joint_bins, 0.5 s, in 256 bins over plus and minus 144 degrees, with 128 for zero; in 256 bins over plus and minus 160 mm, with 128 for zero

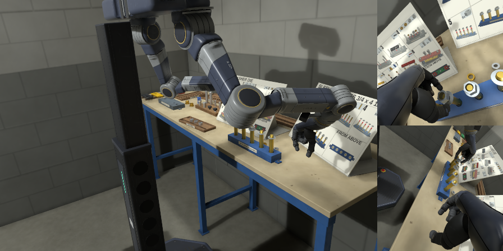R joints 84 50 -80 67 86 -90 -102, 377 -406 143, 0 0 -100, 14 99 0, 23, tips 16 20 124, 15 73 125, 7 43 74, -10 41 66, -22 39 60. L joints 14 25 -76 88 -11 -83 74, 440 -9 129, 0 0 -100, -99 -17 0, 20, tips 15 -22 124, 15 -70 125, 7 -44 74, -10 -40 66, -21 -39 59. Torso joints 810. Base. Camera -357 -979 595, 43 83 -35, 87 -48 -8

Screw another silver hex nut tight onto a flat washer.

128 128 128 128 128 128 128 61 128 128 128 128 128 128 128 128 128 128 128 128 128 128 128 128 128 128 128 128 128 128 30 128 124 128 128 132 128 128 128 128 128 128 128 128 128 128 128 128 128 128
